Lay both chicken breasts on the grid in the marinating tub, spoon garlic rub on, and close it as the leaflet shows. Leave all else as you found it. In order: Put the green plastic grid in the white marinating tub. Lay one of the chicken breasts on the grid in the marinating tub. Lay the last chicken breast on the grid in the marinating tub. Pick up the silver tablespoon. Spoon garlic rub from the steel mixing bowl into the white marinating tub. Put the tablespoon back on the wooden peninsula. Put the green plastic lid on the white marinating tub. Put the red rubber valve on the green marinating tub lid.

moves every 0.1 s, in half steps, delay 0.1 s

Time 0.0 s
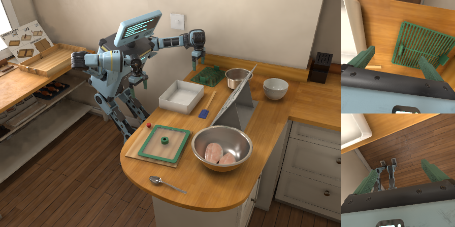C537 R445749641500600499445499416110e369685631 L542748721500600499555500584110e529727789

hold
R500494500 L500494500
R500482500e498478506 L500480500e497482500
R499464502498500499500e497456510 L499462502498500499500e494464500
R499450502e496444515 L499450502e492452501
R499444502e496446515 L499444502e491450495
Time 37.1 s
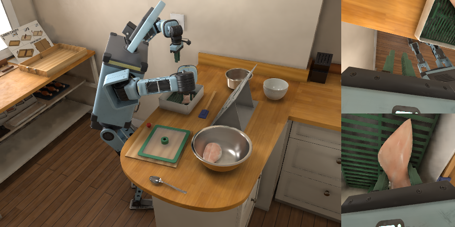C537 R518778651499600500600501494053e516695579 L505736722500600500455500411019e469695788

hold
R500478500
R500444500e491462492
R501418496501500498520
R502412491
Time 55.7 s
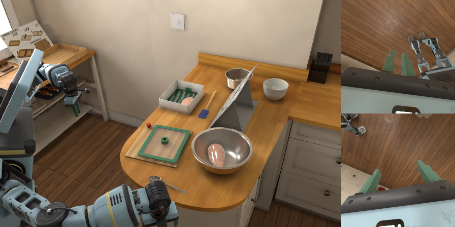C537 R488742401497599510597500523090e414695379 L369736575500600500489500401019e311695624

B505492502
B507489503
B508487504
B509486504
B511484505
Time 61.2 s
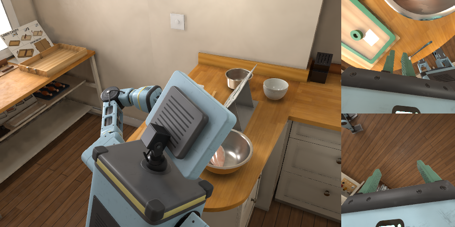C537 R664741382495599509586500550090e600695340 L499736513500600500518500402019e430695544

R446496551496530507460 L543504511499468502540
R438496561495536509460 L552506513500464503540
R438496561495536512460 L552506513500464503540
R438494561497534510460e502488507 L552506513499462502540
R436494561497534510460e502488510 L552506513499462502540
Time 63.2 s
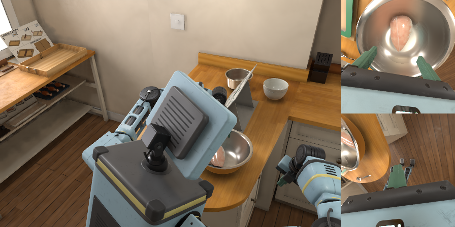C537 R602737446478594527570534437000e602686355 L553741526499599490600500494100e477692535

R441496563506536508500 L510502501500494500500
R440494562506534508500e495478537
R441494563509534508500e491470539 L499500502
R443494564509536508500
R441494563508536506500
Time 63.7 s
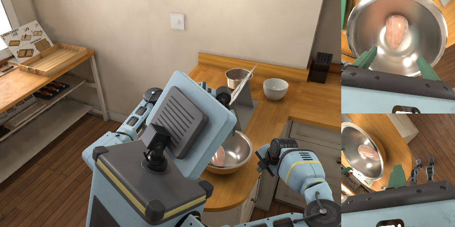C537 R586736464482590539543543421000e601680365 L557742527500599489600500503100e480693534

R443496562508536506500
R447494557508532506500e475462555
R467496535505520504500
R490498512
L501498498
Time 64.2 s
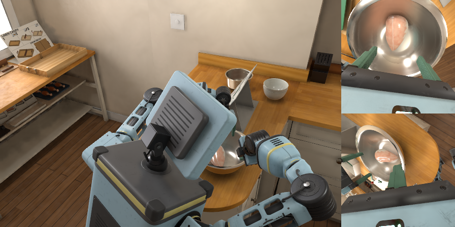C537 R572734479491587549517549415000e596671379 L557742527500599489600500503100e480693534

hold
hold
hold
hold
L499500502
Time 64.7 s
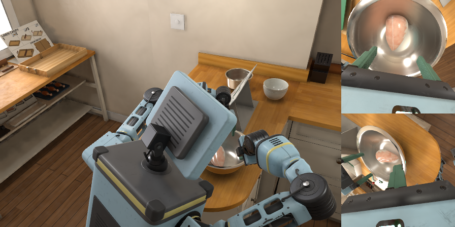C537 R572734479491587549516550415000e596671379 L557742527500599489600500503100e480693534

hold
hold
hold
L496536502513500506500
L492572504527500512500
L492588504530500515500
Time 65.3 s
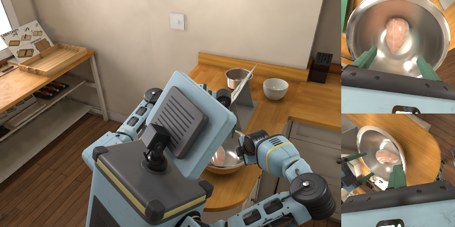C537 R572734479491587549516550415000e596671379 L556747527497600496600503503100e480693534

L493584505528500513500
L492580506522500511500
L492574509516500506500
L491568511
L491560511
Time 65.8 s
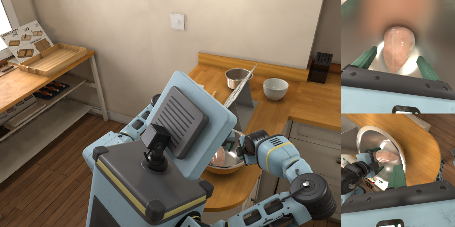C537 R572734479491587549516550415000e596671379 L554769529487598517599512505100e486700531

L494544508
L497526503500500500488
L499510502501500496500
L497506500501500493476
L499506502500502494500
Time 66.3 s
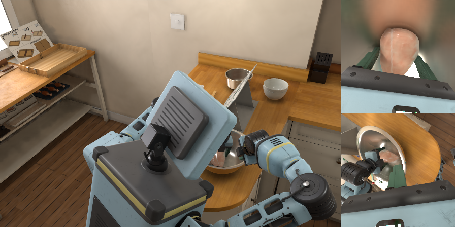C537 R572734479491587549516550415000e595671379 L553778531490598517599510505082e485705533

L500506500500502494490
L500506500500500494490
L498504499501500493490
L498500499500502494490
L500496500501502496490
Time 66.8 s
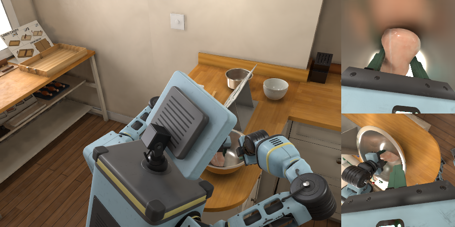C537 R572734479491587549516550415000e596671379 L553778530496598517600503504060e482705535

L502494501500500497490
L502492501500500500490
L500492500500500500490
L501496498500500500490
L500498500500500500490e501492498
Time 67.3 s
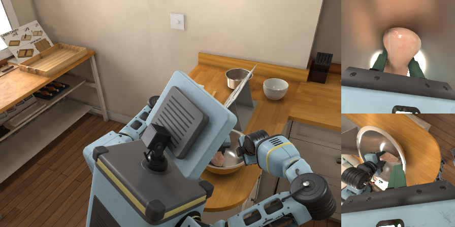C537 R572734479491587549516550415000e596671379 L553777531498598517600502504044e481705535

L500498500500500500490
hold
hold
L500496497491496498500
L501488496477490496493
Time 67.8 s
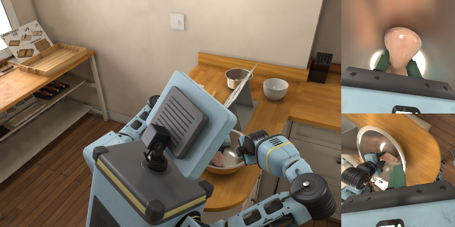C537 R572734479491587549516550415000e596671379 L553777531498599516600502504039e481704535

L501482496468488494504
L500480497465486494500
L500480497467486496500
L501480496467486496500
L501480498468484494500
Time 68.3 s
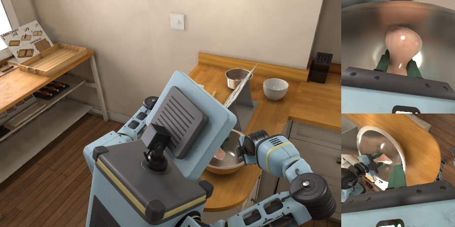C537 R572734479491587549516550415000e596671379 L553773530502599487599500516037e476707538

L500480503471480491500
L499480504474476491500
L498482506475474492500
L496482507477472491500
L498480509478472492500
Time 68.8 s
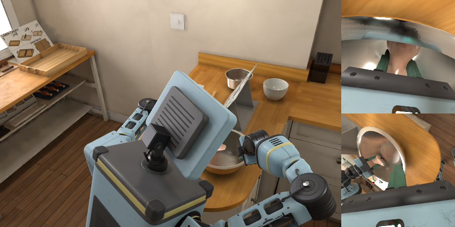C537 R572734479491587549516550415000e596671379 L553768531515592463593499537037e469711541

L498482512479472490500
L497484513482470490500
L497486513483468489500
L497488513485468487500
L497488516485470487500
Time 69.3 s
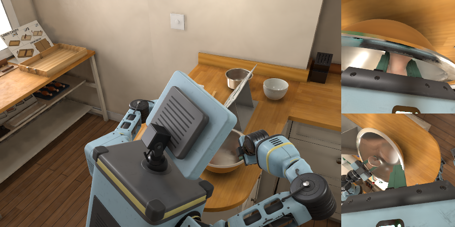C537 R572734479491587549516550415000e596671379 L552764534536582455579499561037e458714544

L497488516486470488500
L498490512488476492500
hold
L500498500498498499500
hold
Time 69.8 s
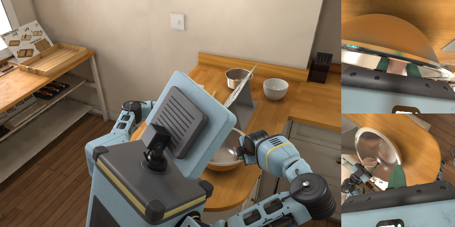C537 R572734479491587549516550415000e596671379 L552762536550574456566500575037e449716545

L500498500
R497502503
R487516528502500501500
R474532559504500501500
R468540575
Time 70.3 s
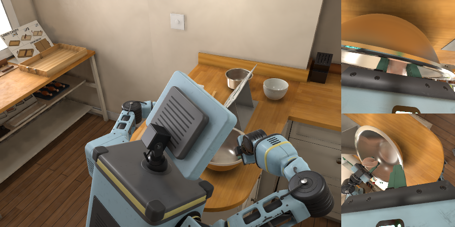C537 R570737483490586550516551415000e595672381 L552762536551574456566500575037e449716545

R467540577503500500500e478512581
R466538574504500501500e474514580
R468540572504502501500
R470544569504500501500
R475544563504500501500
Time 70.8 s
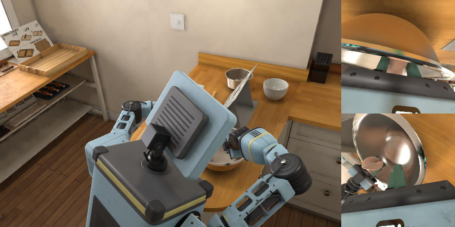C537 R561748504490585552516553417000e590676403 L552762536550574456566500575037e449716545

R483546554
R489550543
R492554538e479532543
R493552533
R493552533
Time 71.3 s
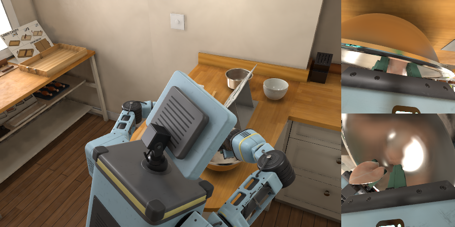C537 R557762517489584553516554417000e584686418 L552762536550574456566500575037e449716545

R494552535
R493554533
R494550532
R496536523
R498520514
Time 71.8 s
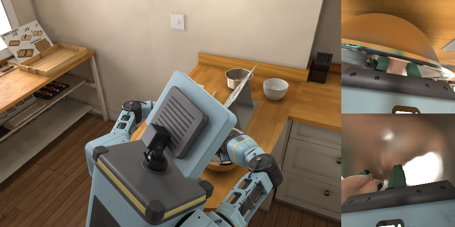C537 R555776526489584553516554418000e580699427 L552762536550574456566500575037e449716545

R498512509
R498512509
R498512506
R500508503
R500508500
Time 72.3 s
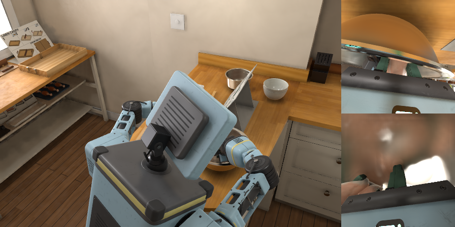C537 R555779528489584554516555418000e578703429 L552762537551574456566500575037e449716545

R500508500
hold
hold
R497508500 L500490500
R497510500 L500480500
R499512502e493500505 L500474500
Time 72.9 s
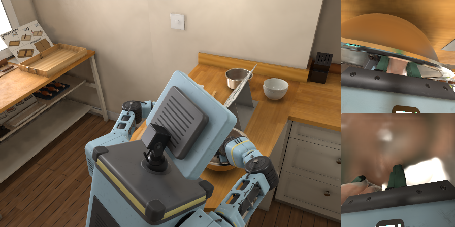C537 R555779528490583554516555418000e578704429 L552761536550574456566500575037e449716545

R499514502 L502472501
L502472501
L503476503
L504482501
hold
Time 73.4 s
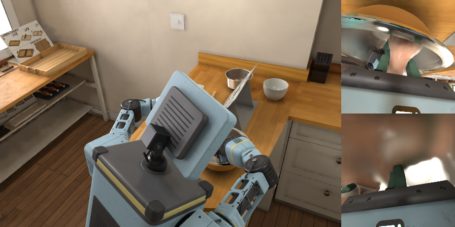C537 R555779528490583554516555418000e577703430 L551756536550574456566500575037e448714545

L503492500
hold
R497516497
L503484500
R497518497 L503474500
R497520497 L503470500
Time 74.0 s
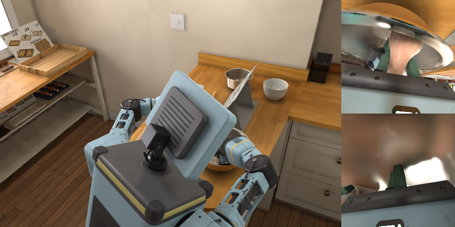C537 R555779528490583554516555418000e577703430 L551754536550574456566500575037e448713545

R497524497 L504472501
L504480501
L504486501
hold
hold
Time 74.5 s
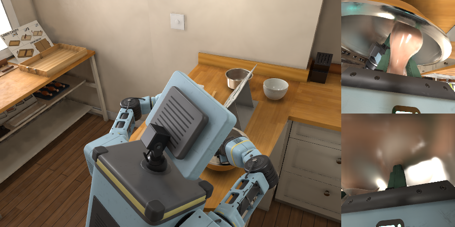C537 R555779528490583555515556418000e577703430 L551750536550575456566500575037e448711545

R497526497 L504482501500498500490
L504476501
R497528497 L504480501
L504486501498500499500
R497532497 Le503490500
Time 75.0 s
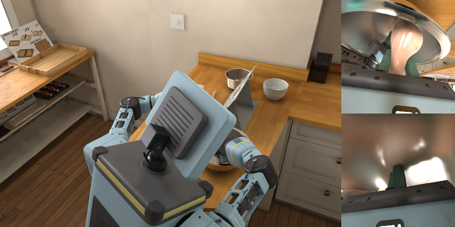C537 R555779528490583555515556419000e577703430 L551748536550575457565500576032e448710545

hold
R497530497
hold
hold
hold
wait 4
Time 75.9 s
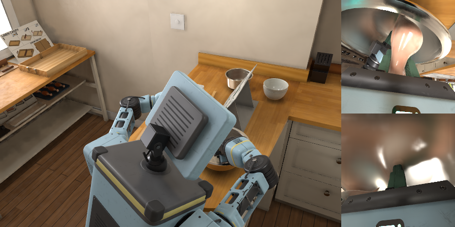C537 R555779529490583555515556419000e577703430 L551748536550575456566500575032e448710545

hold
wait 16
L491488508
L478486513
L472484518
L469480518
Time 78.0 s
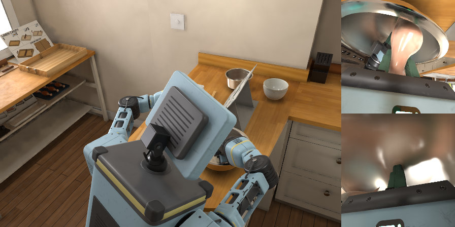C537 R555779529490583555515556419000e577703430 L549748537550575456565500576032e446709546

L469482518
L469486518
L466488518
L465488520
L465490520
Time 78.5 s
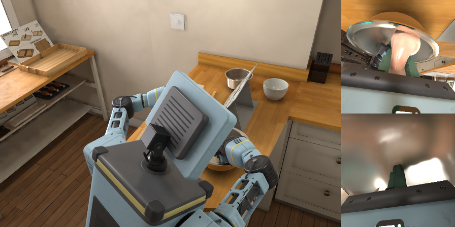C537 R555779529490583555515556419000e577703430 L540745541551574456566500575032e438709546

L463490522
L464488524
L464490527
L468494525
L471492525
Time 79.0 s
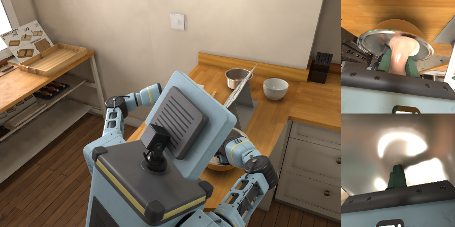C537 R555779529490582556516557419000e577703430 L532741545552573456566499575032e431708545

L479494519
hold
hold
hold
hold
R497526497 L485506518
